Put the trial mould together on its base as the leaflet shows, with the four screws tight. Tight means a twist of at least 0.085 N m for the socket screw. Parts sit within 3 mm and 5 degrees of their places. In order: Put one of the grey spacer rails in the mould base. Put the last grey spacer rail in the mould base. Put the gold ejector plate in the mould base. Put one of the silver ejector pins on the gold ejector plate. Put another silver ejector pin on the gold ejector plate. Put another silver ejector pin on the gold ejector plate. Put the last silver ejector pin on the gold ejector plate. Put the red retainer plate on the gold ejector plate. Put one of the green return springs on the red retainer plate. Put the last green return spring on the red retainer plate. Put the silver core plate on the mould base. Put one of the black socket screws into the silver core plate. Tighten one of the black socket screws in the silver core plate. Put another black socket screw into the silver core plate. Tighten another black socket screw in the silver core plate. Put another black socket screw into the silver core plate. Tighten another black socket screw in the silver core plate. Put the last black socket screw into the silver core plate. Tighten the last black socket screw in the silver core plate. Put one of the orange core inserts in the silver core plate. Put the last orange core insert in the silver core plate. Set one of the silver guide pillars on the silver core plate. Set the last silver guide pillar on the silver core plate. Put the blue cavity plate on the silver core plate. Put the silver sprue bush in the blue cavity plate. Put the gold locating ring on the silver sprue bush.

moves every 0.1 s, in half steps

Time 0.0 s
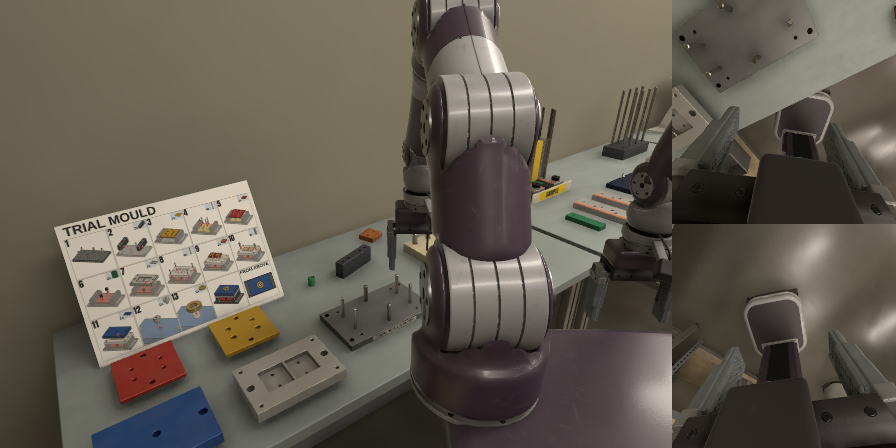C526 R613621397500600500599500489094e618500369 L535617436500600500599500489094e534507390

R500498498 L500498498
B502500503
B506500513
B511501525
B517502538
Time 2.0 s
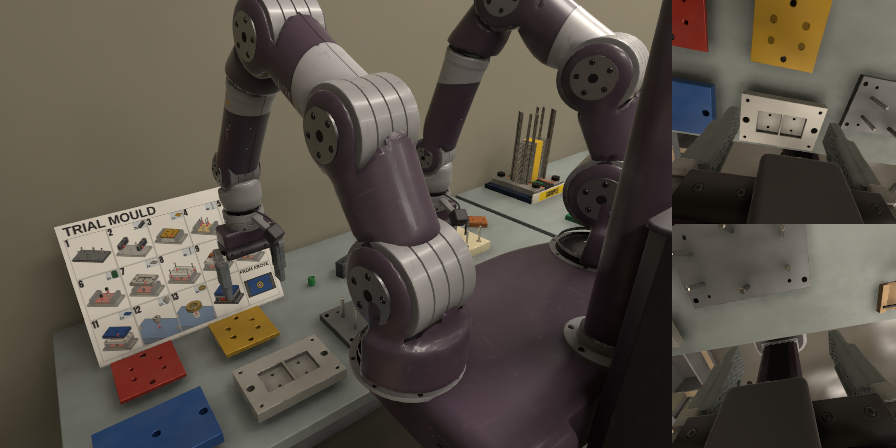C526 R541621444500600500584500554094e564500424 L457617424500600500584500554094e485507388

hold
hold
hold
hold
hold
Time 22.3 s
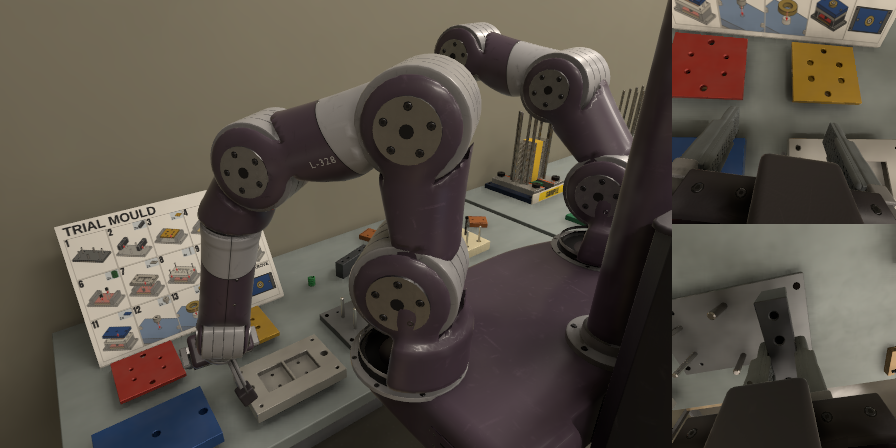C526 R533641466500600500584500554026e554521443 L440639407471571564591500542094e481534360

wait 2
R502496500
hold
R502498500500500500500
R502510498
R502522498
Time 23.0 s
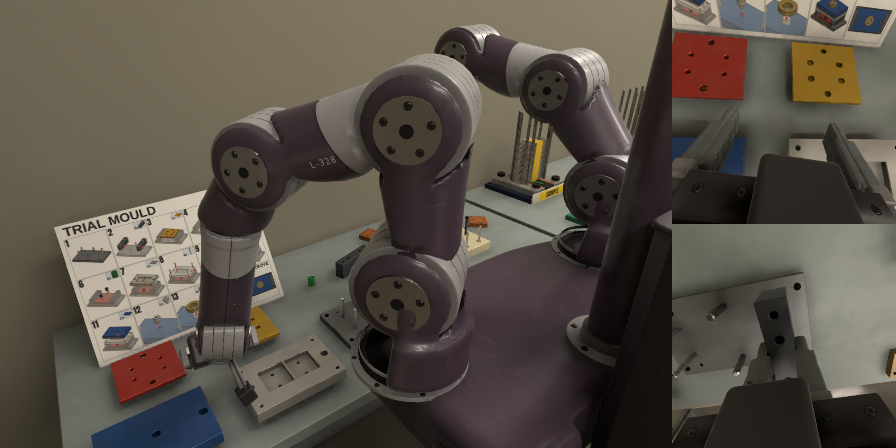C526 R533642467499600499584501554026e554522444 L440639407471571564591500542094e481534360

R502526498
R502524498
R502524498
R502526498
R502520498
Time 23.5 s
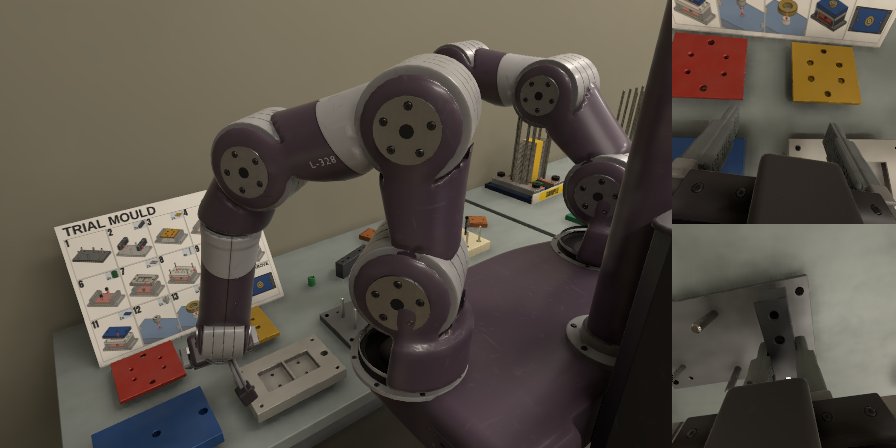C526 R533650467500600499584501554026e551528446 L440639407471571564591500542094e481534360

R502512498
R502508498
R502506498
R502502498
hold
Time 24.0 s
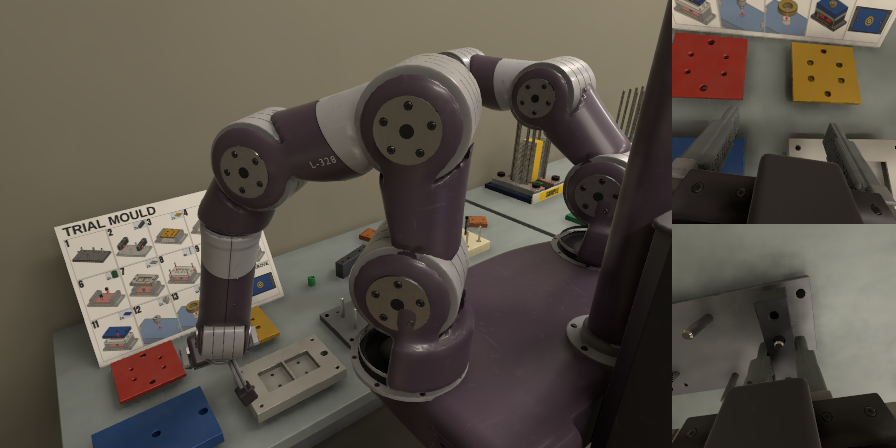C526 R533652466500600499584501554026e551530447 L440639407471571564591500542094e481534360

hold
R502504498
R502508500
hold
hold
hold
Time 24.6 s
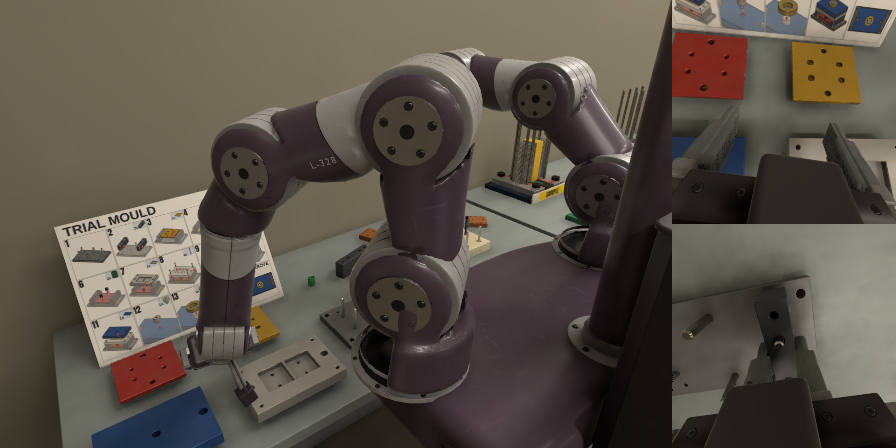C526 R533652466500600500584500554026e551531447 L440639407471571564591500542094e481535360

R502508500500500500520
R502506500
R502500500
R502490498
hold
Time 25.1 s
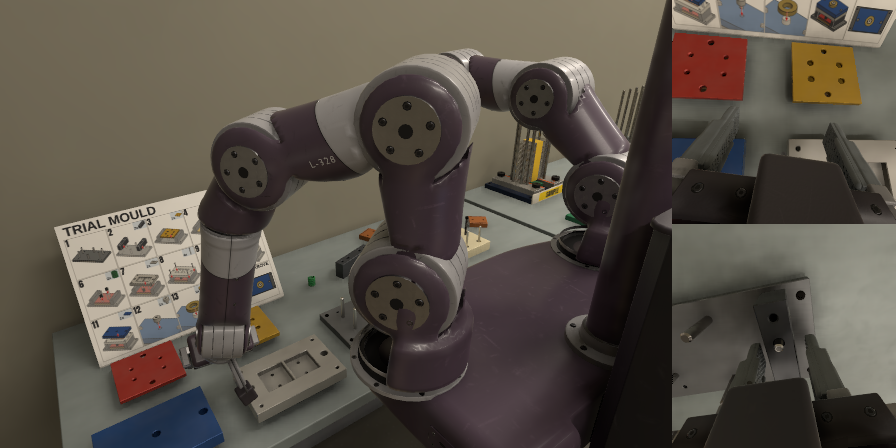C526 R533652467500600499584500553046e551531447 L440640407471571564591500542094e481534360

hold
hold
hold
R502470498
R500438498500502500500
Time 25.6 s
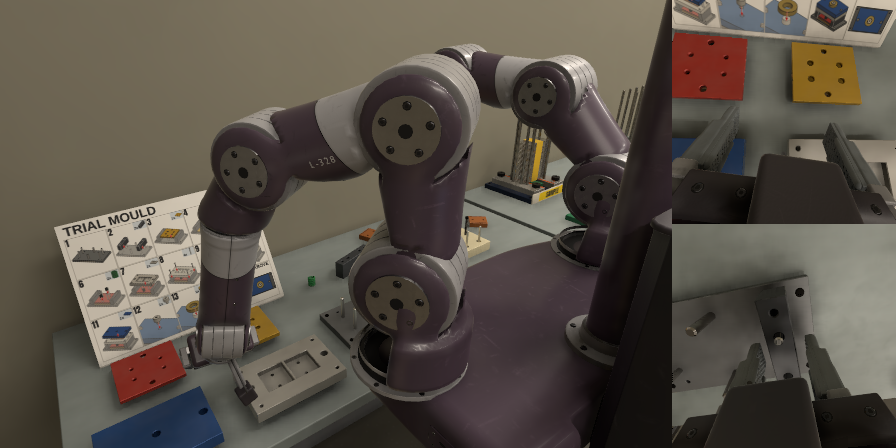C526 R533648467500600500585500553046e551529447 L440640407471571564591500542094e481534360

R495420503500512500500
R494424509502522500500
R496450510500518500500
hold
R502498500500502498500
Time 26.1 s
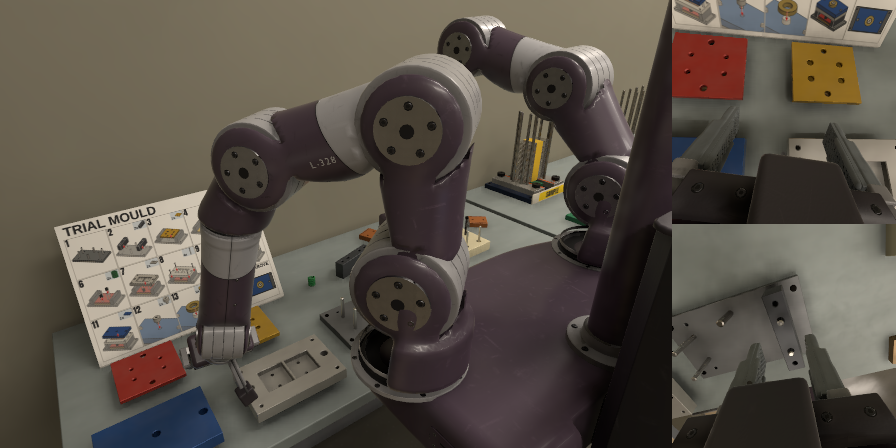C526 R532636468500600500590500544046e555518442 L440639407471571564591500542094e481534360

hold
hold
R502498498 B501500500
B509500500
B522500500
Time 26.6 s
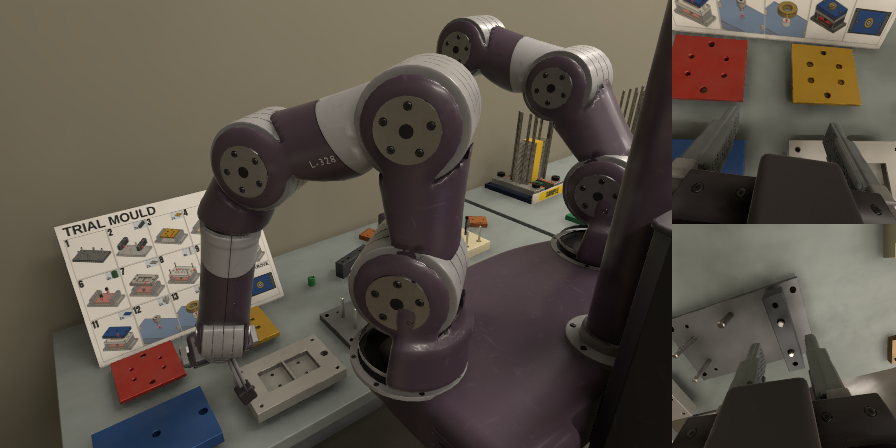C526 R531636469500600501590499543046e554518443 L439639408470570565591500542094e481534361

B534500499
B536500499
B527500499
R502498498 B512500500
hold
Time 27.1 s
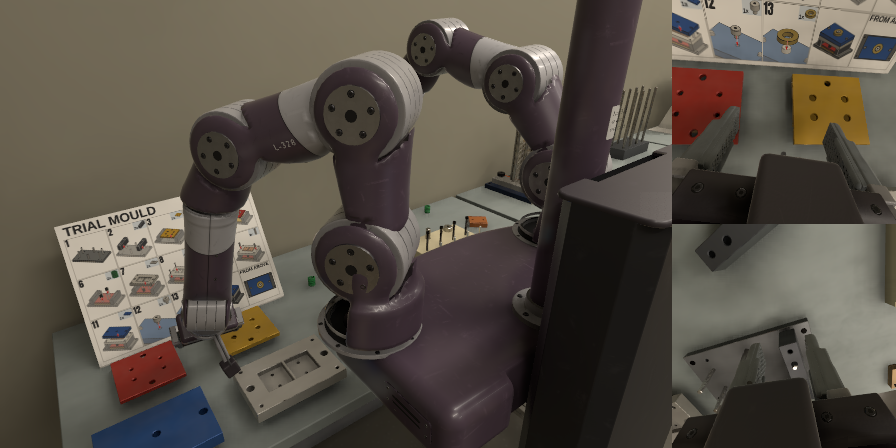C526 R523637482501600500590499543046e547518455 L431640421471571564591500541094e473534373

hold
hold
hold
hold
hold
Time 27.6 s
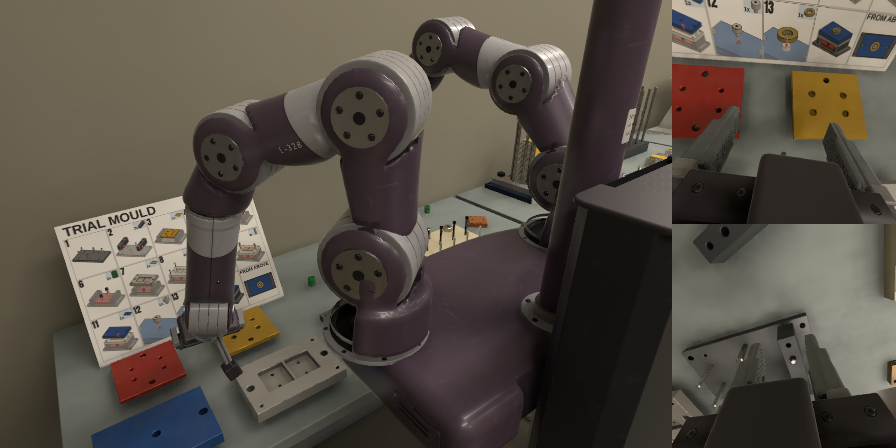C526 R523637481501600500590499543046e547518455 L432640420471571564591500541094e473535372

hold
hold
hold
R500500502500502500500
R491500515500516500500
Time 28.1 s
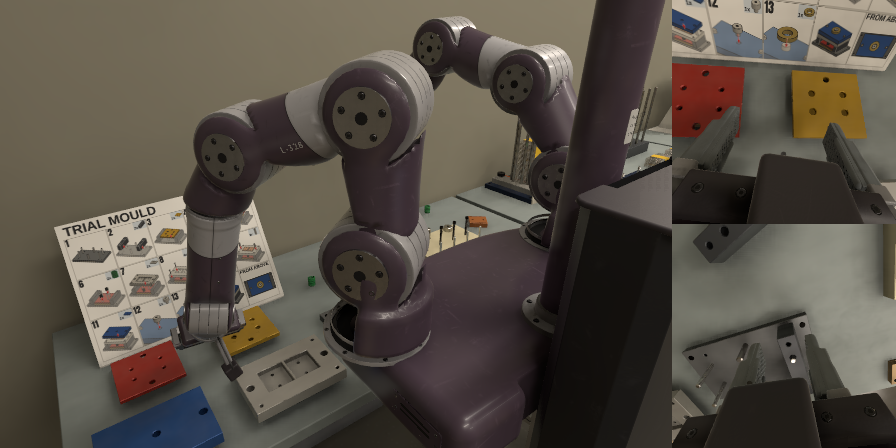C526 R523636481500600501591499542046e547518455 L432639420471571564591500541094e473534372

R483500526500530500500
R481500529500536500500
R483502529500538500500
R480500531502538500500
R478500533502538502500
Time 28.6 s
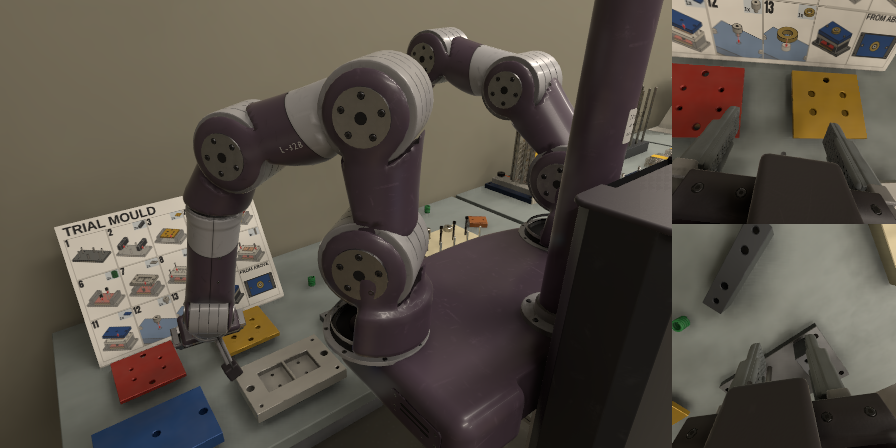C526 R518637489501600500600499509046e545523458 L432639420471571564591500541094e473534372

R478500533500538502500
R478500533500538500500
R478500531502536500500
R480500531502536500500
R482500531500538500500
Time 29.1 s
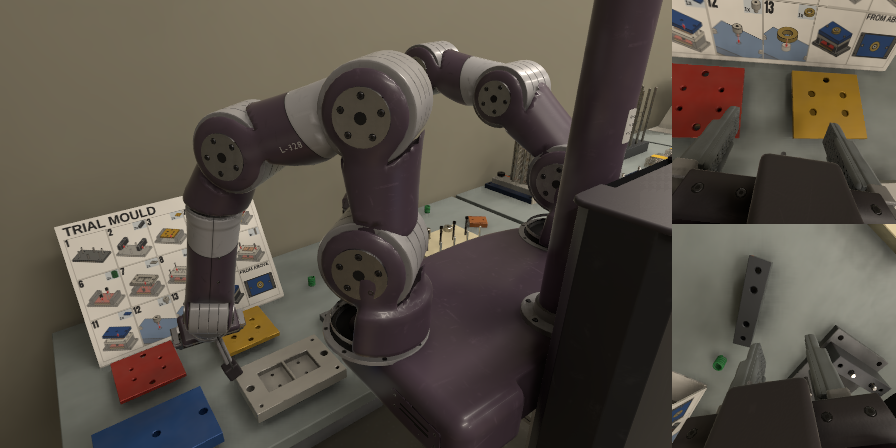C526 R512637497501600500598499478046e542528462 L432639420471571564591500541094e473534372

R482498531500538502500
R482498533502538502500
R482502531502536500500
R483512527502532500500
R486522522500526500500
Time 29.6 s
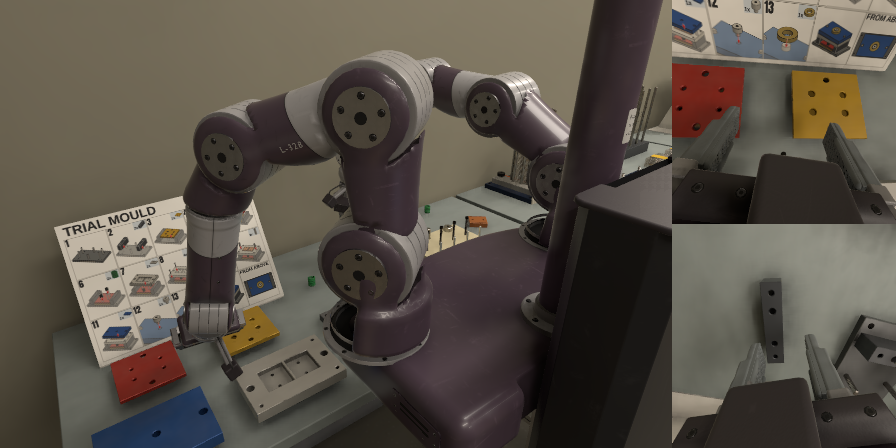C526 R506639506501600500584499445046e540536465 L432639420471571564591500541094e473534372

R489528518500524500500
R491528517502522502500
R496516511502514502500
R499504504
hold
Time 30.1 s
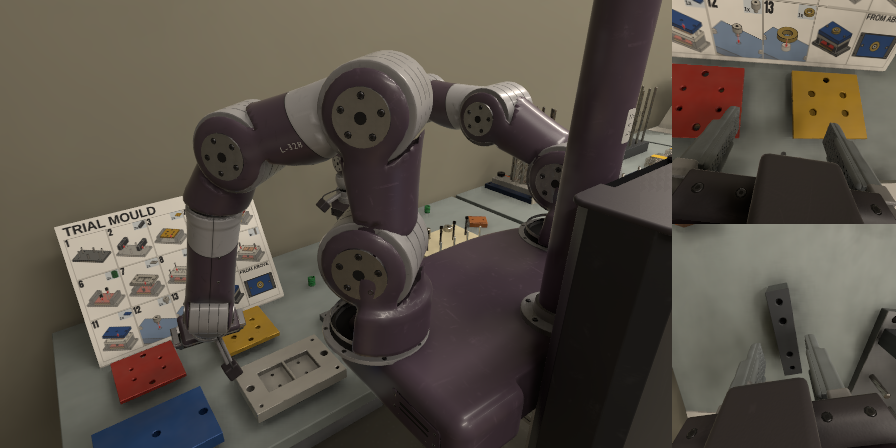C526 R505644509501600499576499435046e539543468 L432639420471571564591500541094e473534372

hold
hold
R502510498
R502524498
R502528498
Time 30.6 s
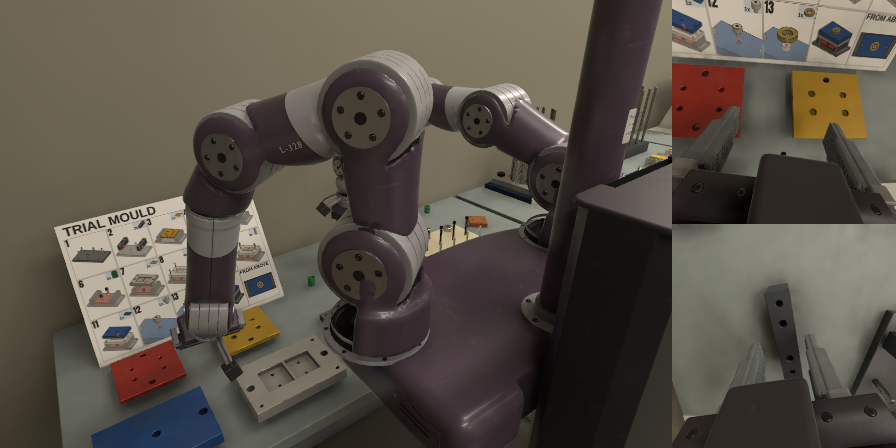C526 R505647509501600500576499435046e539545468 L432639420471571564591500541094e473534372

R503528496
R503526496
R503526496
R503526496
R503526496
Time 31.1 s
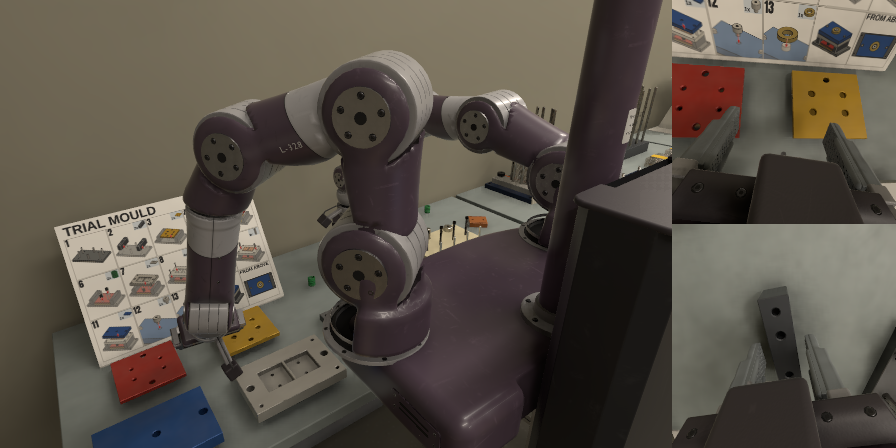C526 R505655508501600499576499435046e538551469 L432639420471571564591500541094e473534372

R502516498
hold
hold
R502498498
R502498498502502500467
hold
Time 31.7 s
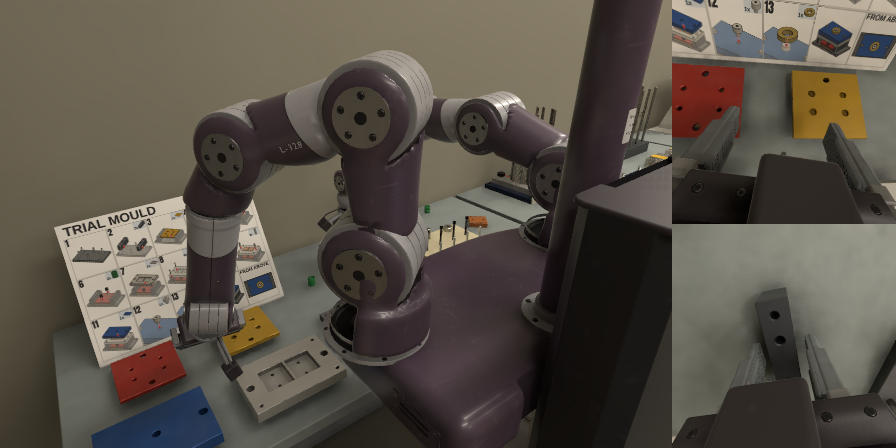C526 R505656508501600500576500434040e538552469 L432639420471571564591500541094e473534372

hold
hold
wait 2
R502484498
R503466496500498500500
R505436485500490500500
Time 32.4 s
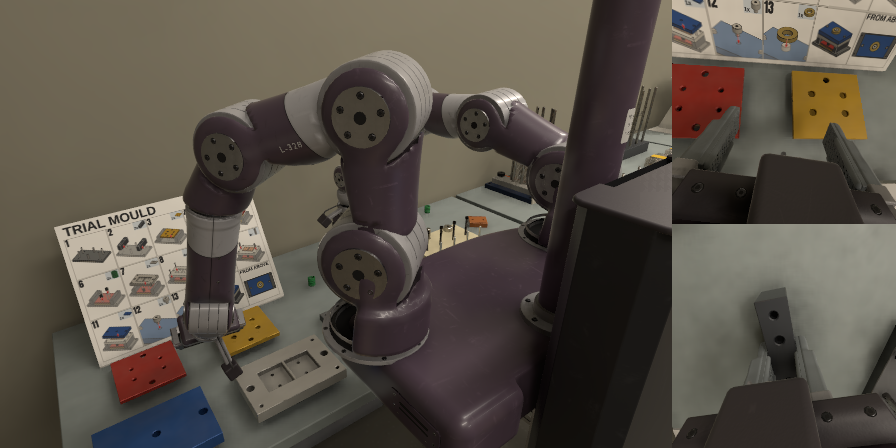C526 R505652508501600500576500435026e538549468 L432640420471571564591500541094e473534372

R509414469498482500500
R507422459498474500500
R502444454500468500500
R498460453500464500500
R498464453498464500500
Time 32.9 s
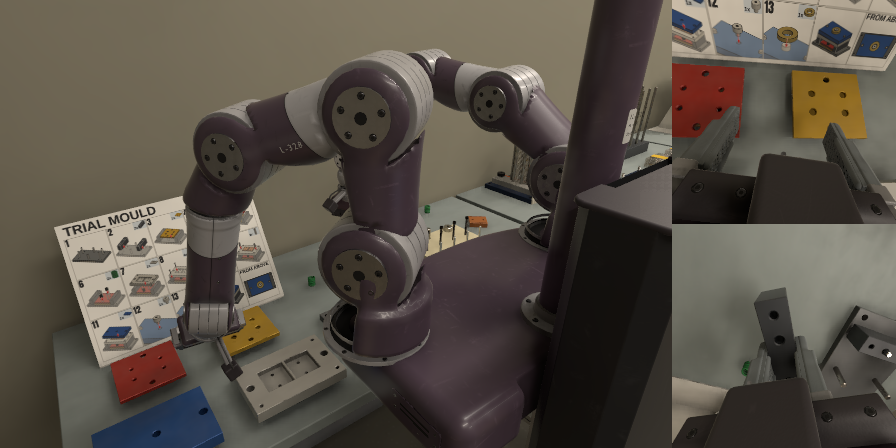C526 R505638498500600501589500455026e539531461 L432639420471571564591500541094e473534372

R496476440498462498500
R494488430500462498500
R493496424500460500500
R495498426498460500500
R495498426498460500500
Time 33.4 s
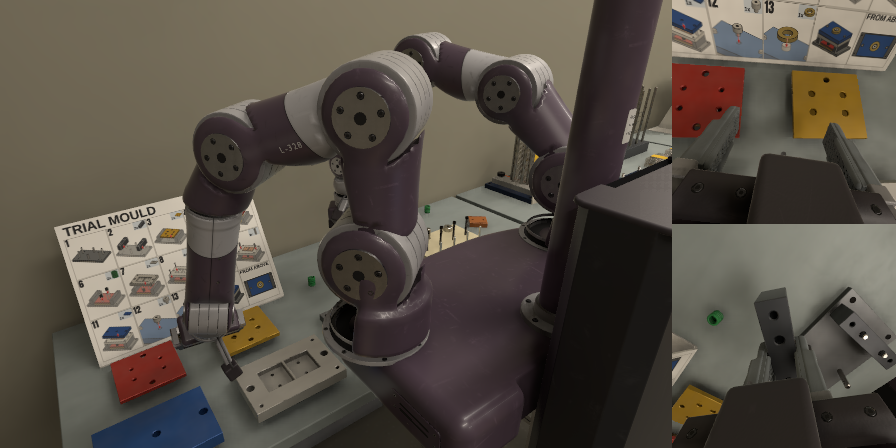C526 R503635479501600501600499492026e537524452 L432639420471571564591500541094e473534372

R494496430498460500500
R496496430500460500500
R498496429500460500500
R497496426498462502500
R497496426498462500500
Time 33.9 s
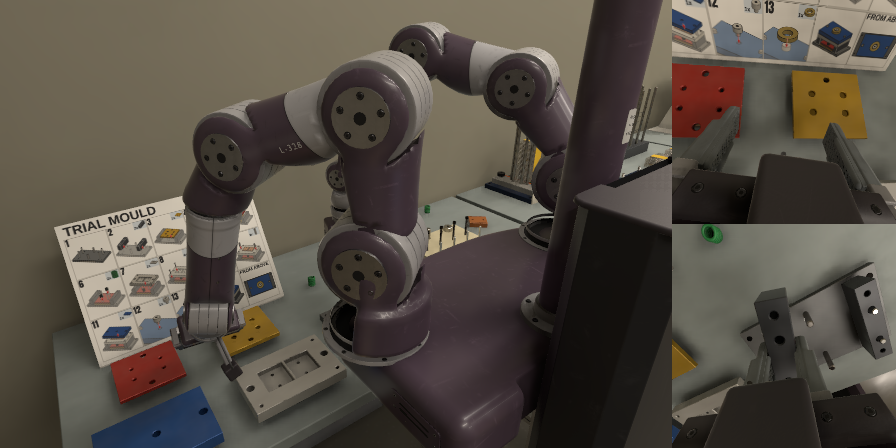C526 R502635460500600501596500528026e535519442 L432640420471571564591500541094e473534372

R497494426500460500500
R494494430500462500500
R496502451498474500500
R497508471500484500500
R499512484500490502500
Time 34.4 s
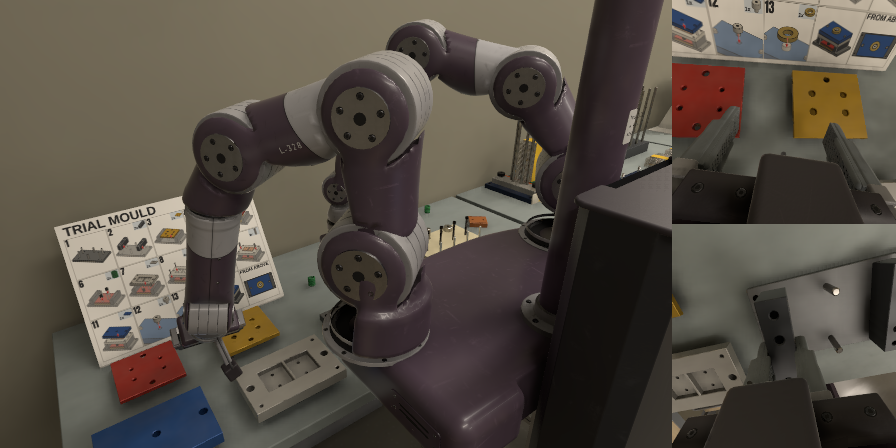C526 R500636447500600501586499551026e532518433 L432640420471571564591500541094e473534372

R500510488500492502500
R503504492500494500500
hold
R502496498
hold
hold
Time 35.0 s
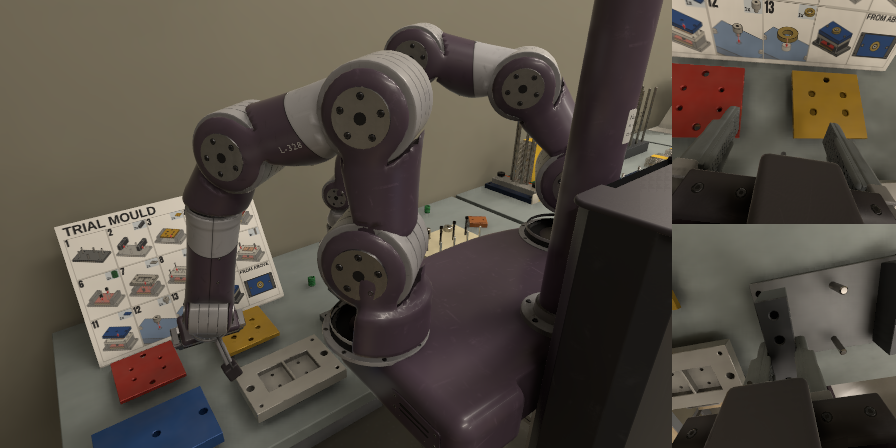C526 R500638446500600501584499554026e531519433 L432640420471571564591500541094e473534372

R502500498
R504506499500502502500
R504508499
R504506499
R502504498
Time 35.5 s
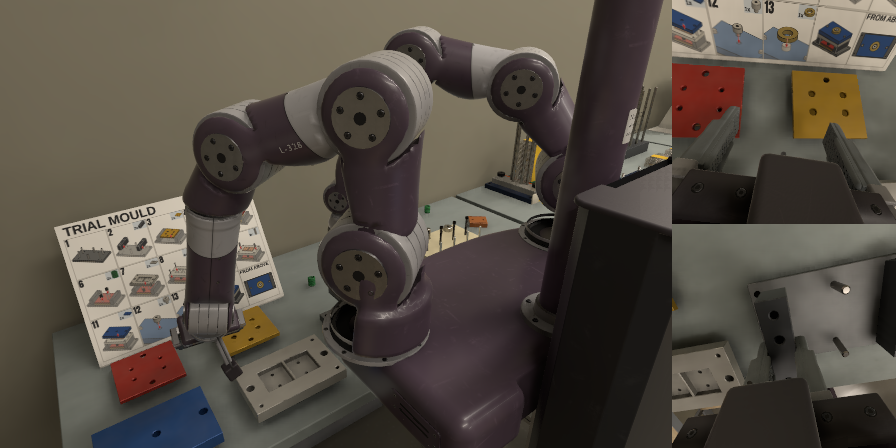C526 R500640446500600501584500554026e531520433 L432639420471571564591500541094e473534372

R502506500
hold
R500498500
hold
hold
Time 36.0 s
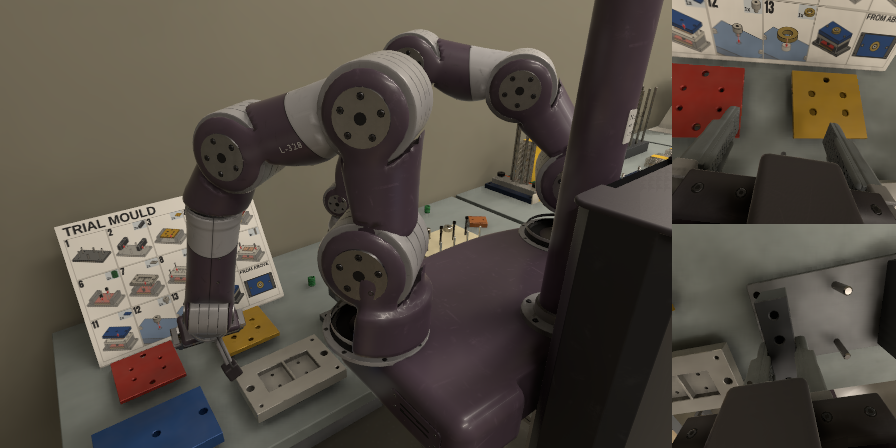C526 R500641446500600501584499554026e530522433 L432639420471571564591500541094e473534372

R502508500
R502520500
R502528500
R502526500
R502526500
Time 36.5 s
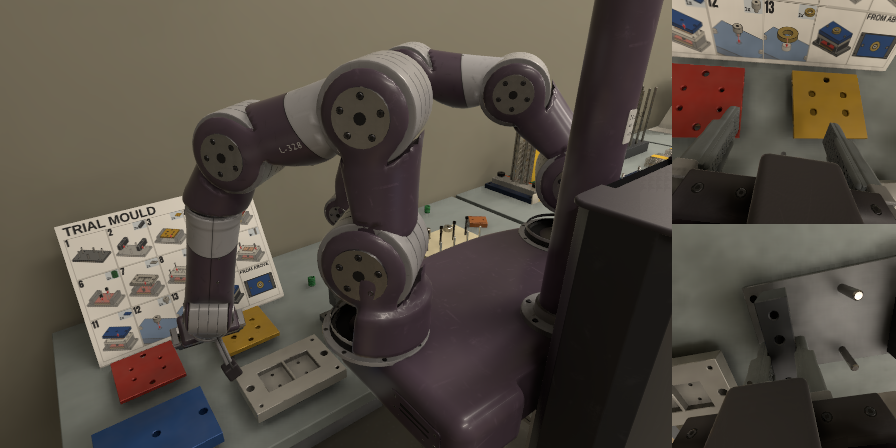C526 R500647446500600501584500554026e528526434 L432640420471571564591500541094e473534372

R502524502
R502520502
R502514500
R502512500
R502510500
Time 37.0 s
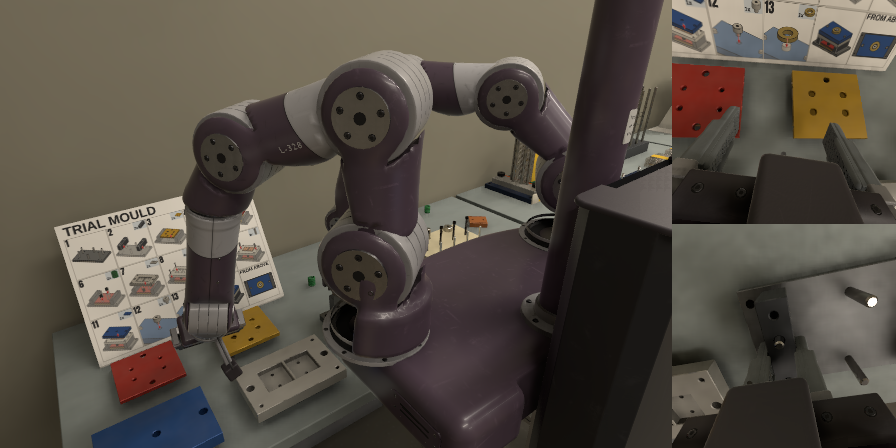C526 R500652446500600501584500554026e526531435 L432639420471571564591500541094e473534372

hold
hold
hold
R502506500500500500524
R502502500
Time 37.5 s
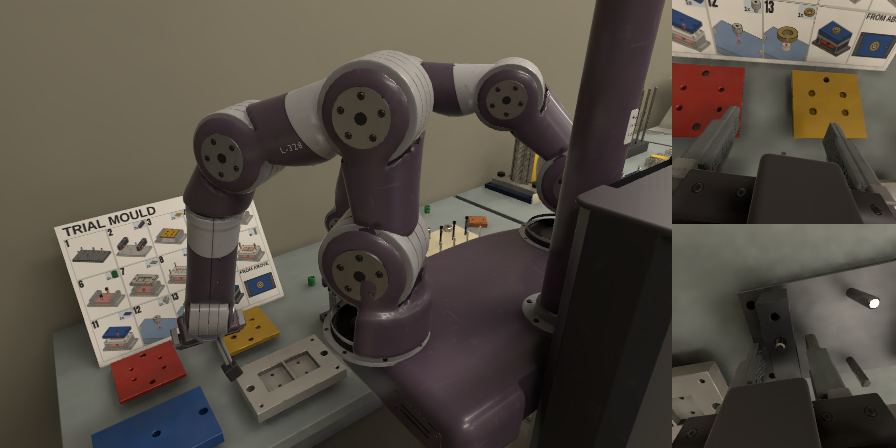C526 R500653446500600500584500553050e526531435 L432640420471571564591500541094e473535372

hold
R504488499
R504468499
R502446498
R500434498
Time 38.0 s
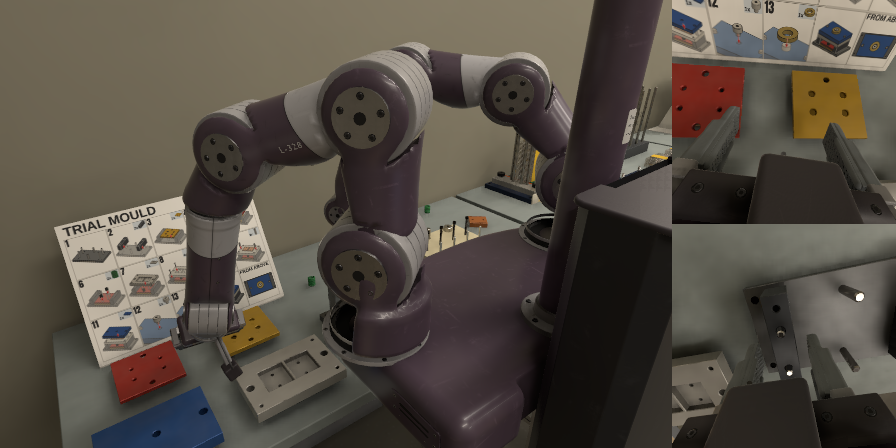C526 R500645446500600501584500554050e528526434 L432639420471571564591500541094e473534372

R503438496
R502460498
hold
hold
hold
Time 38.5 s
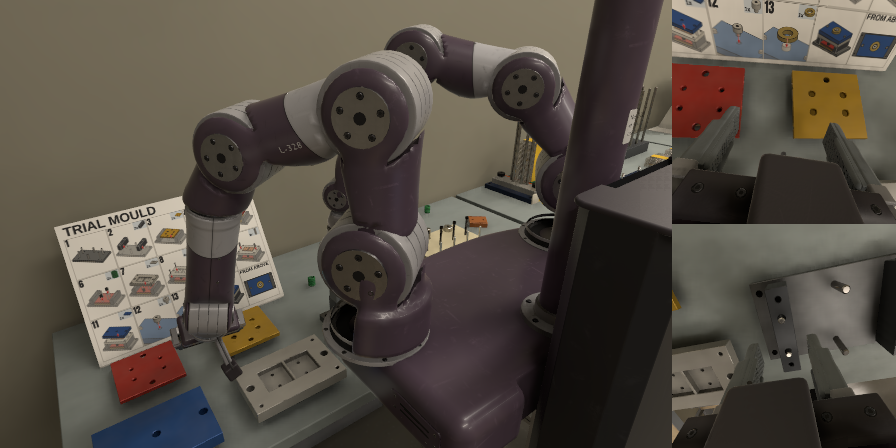C526 R500638446500600501584500553050e531520433 L432640420471571564591500541094e473534372

hold
hold
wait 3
R502494500502498500510 L497490508494504499476
R500492500504498503500 L491480515487510496500
R500490500 L487476518483512495500
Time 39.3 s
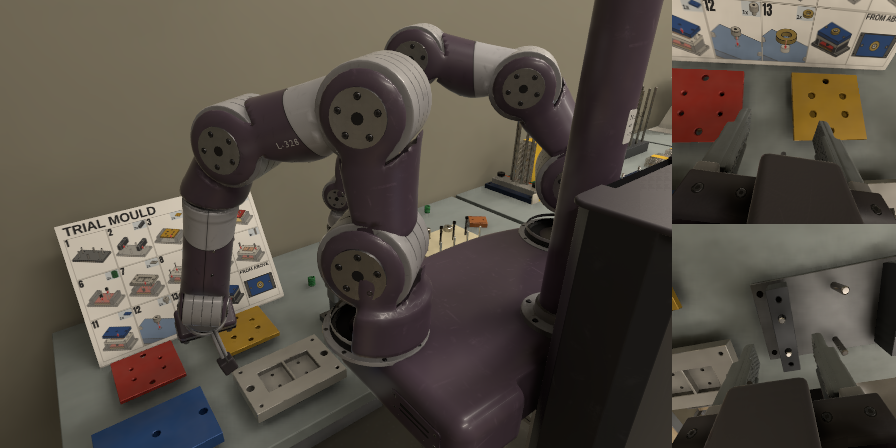C526 R500638446499600502584500554060e531519432 L431638421474574562592501538070e472532374

R500490500502500502500 L487478518483512495500
R500488500504498503500 L487478518485512495500
R500488500 L489476516485514495500
R500488498504500503500 L489476516485512495500
R500490500504500503500 L489476518483512495500
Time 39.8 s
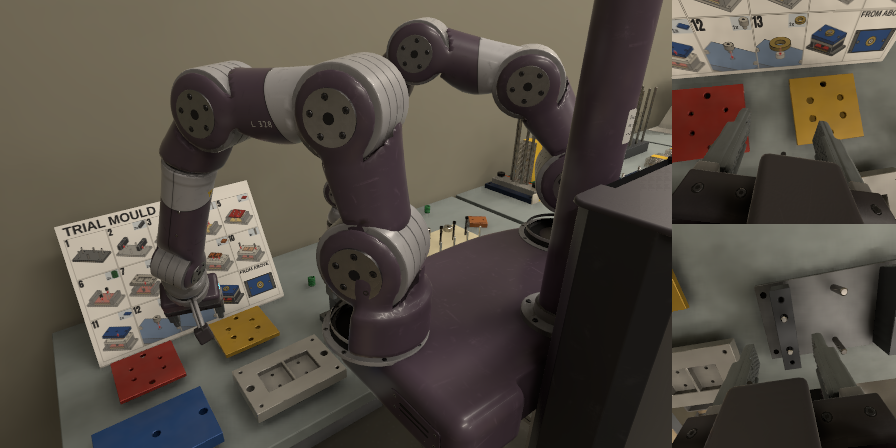C526 R499636446498600504584500555060e533517431 L427633425483583554596501528070e467524380

R500490500 L489476518483512495500
R498490500504498501500 L489478518483512493500
R489492492504498503500 L496488524483504493500
R480496486504500503500 L501500529483494495500
R476498484506500503500 L504504533483488495500
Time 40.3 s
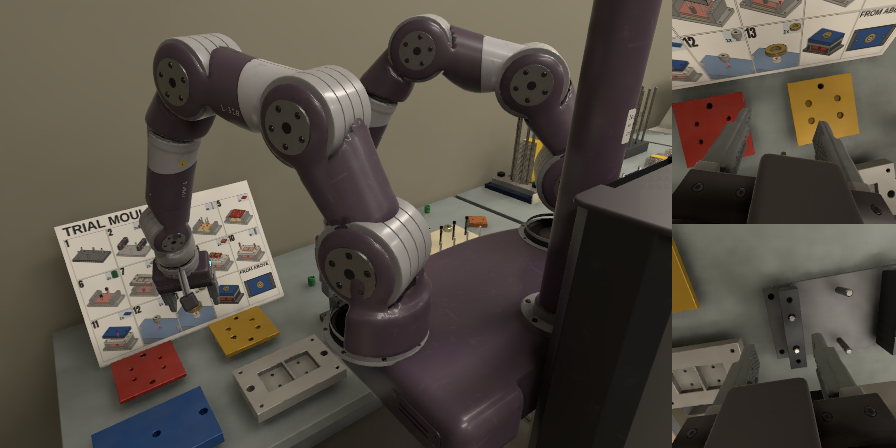C526 R496634445496600507583500555060e532516429 L425629432492592539597499523070e460517389

R474498483506500503500 L506504534481488495500
R475498481505500505500 L506502534481488495500
R475496481 L508502534483488495500
R474496483503500505500 L507502532483488495500
R474498483505500505500 L507502530483488495500
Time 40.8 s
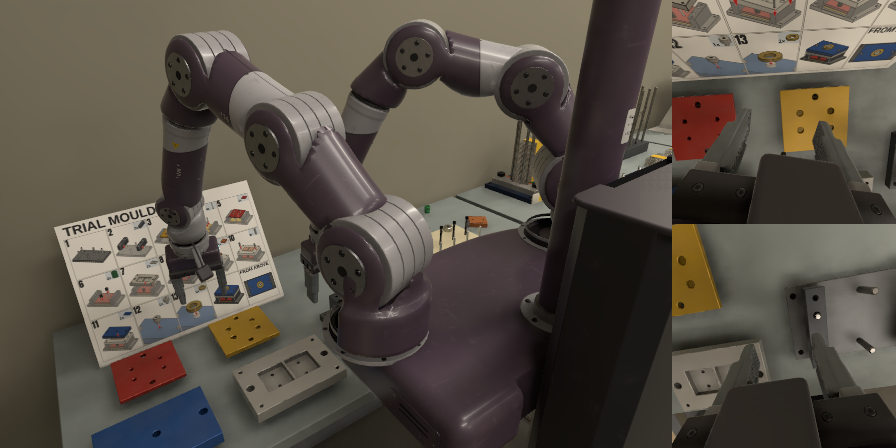C526 R489633440493599512583500555060e530518424 L426631441494597522594498533070e459517402

R475498481506500503500e529540475 L507502530481488495500e504512523
R471500481506500503500 L507504530481488495500
R459504477 L509510528485488495500
R442508474502500502500 L512514526490488496500
R430512469502500502500 L514518525492490497500
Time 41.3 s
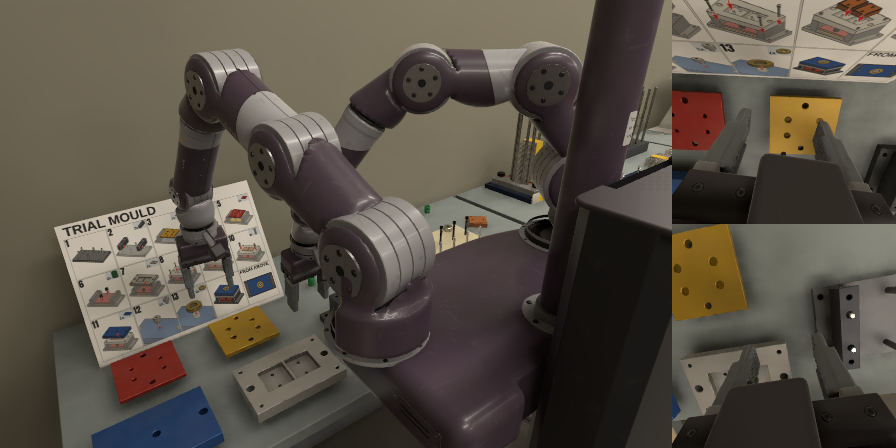C526 R480634436491598516583499555060e529527418 L428633448497600508591500542070e461524410

R429514467502502502500 L516516525492490497500
R430512469502502502500 L520516526492490497500
R432510470 L519514528492490497500
R432510470501500504500 L518514527492490497500
R438514473 L514518523492490497500
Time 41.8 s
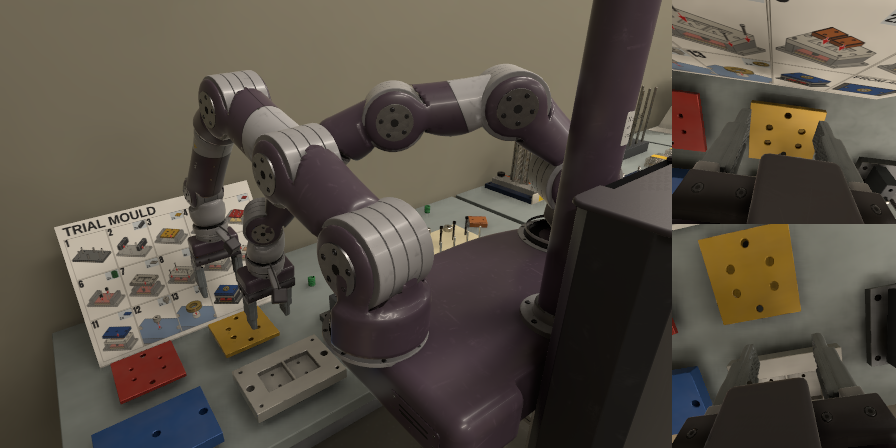C526 R459638427490598517584499554060e519539413 L432638455500600499586500551070e463532417

R458526483502500502500 L510528514496494497500
R484536497 L505536505
R497540504 L504538501
R499538506 L504534501500500500500
R501524504 L502522500
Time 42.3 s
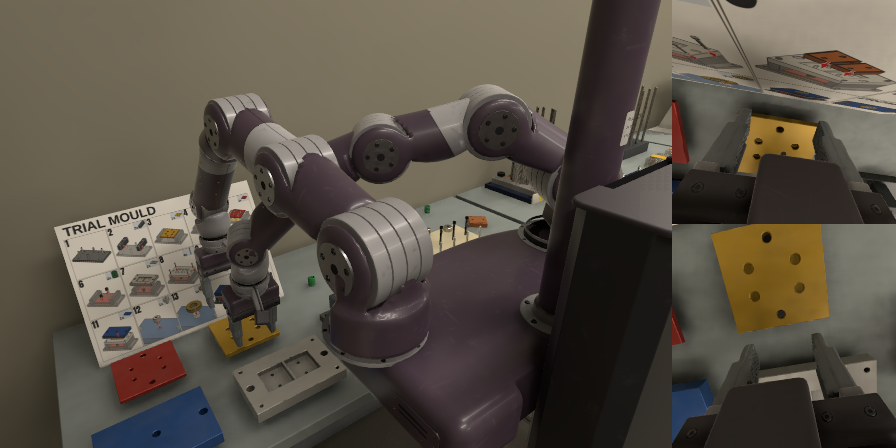C526 R453647426490598518584499554060e515550412 L433647457502600497584500554070e462541420

R502508500
hold
hold
hold
hold
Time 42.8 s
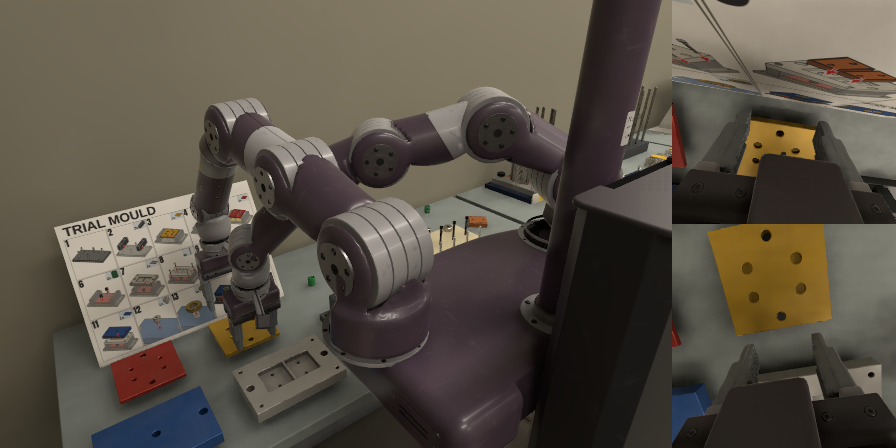C526 R452648426489598518584499554060e515551413 L432649457502600497584500554070e462542420

hold
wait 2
R504508501 L504506499
R504520501 L504518499
R504528501500500502500 L504524499
R504526501e502528502 L504524499e498514500
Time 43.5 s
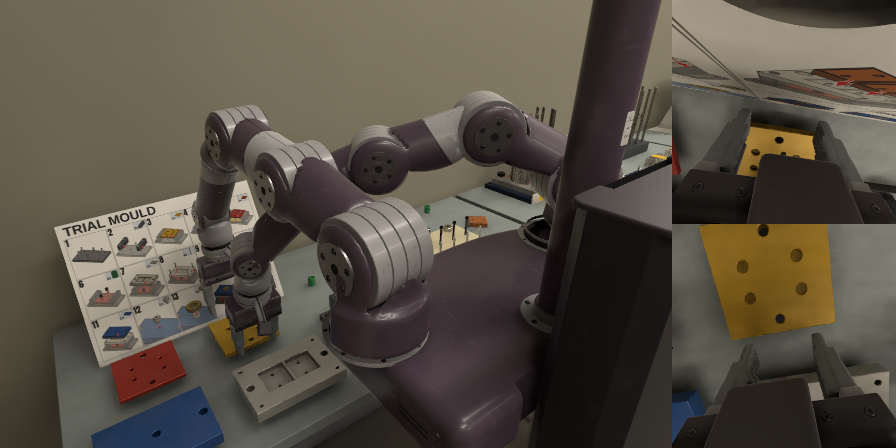C526 R453653426489598518584500554060e514554413 L433653457502600497584500554070e461544421

R504520501 L502518498
R502514500 L502516498
R502514498 L502514498
R502512500 L502512500
R502506500
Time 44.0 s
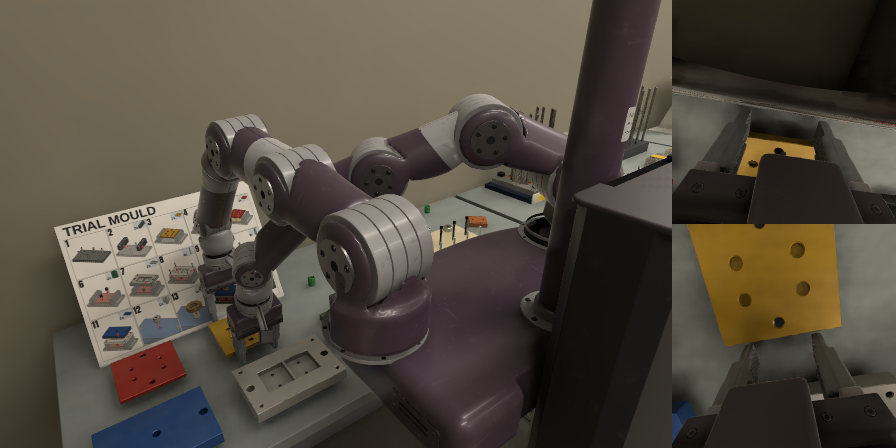C526 R452657426489598518584500554060e514558413 L433657457502600497584500554070e461548421

hold
R504498499
hold
hold
R502498502 L505498497
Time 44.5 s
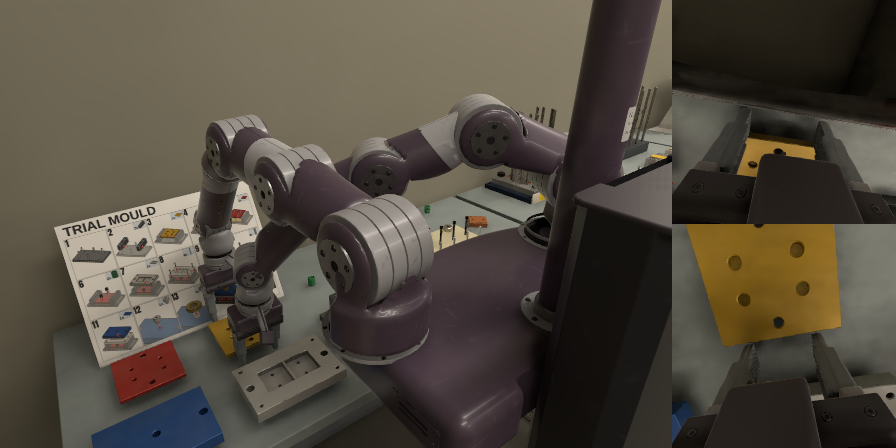C526 R453657426489598518584500554060e514558413 L433657457502600497584500554070e461548422

R501498504 L505496495
R501498504 L507496495
R499498504 L507496495
R499498504 L507498493
R497496504
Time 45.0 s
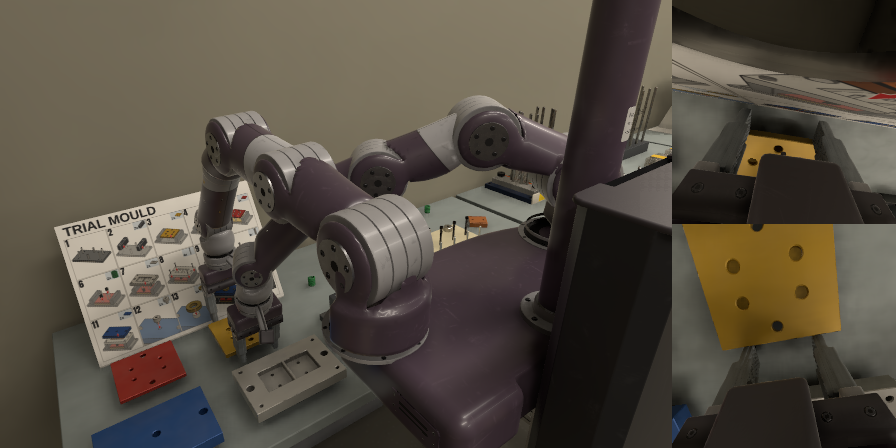C526 R453658427489598517584500554060e514559413 L433656457501600498584500554070e461547421

R497496506
hold
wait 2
R495494505 L508502489496500497500
R495494507503500505500 L511504486494500497500
R492492509 L513506482493500495500
